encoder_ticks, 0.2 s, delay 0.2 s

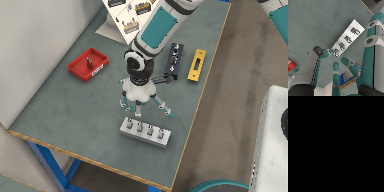R joints 10 38 117 0 23 -82, 521 -78 984, 4 -1 -100, 31 95 1, 31, tips 0 -23 147, 112 -36 130, 14 19 147, -14 19 147, -112 -36 130. Torso joints 863. Base. Camera 305 443 1783, 21 -57 -80, -94 -35 0
2159,2479,3377,2053,2307,1112,31,0,-23,147,112,-36,130,14,19,147,-14,19,147,-112,-36,130,863,0,0,2048

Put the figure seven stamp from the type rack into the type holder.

2131,2489,3445,2055,2257,972,31,0,-24,147,114,-37,128,14,19,147,-14,19,147,-114,-36,129,863,0,0,2048
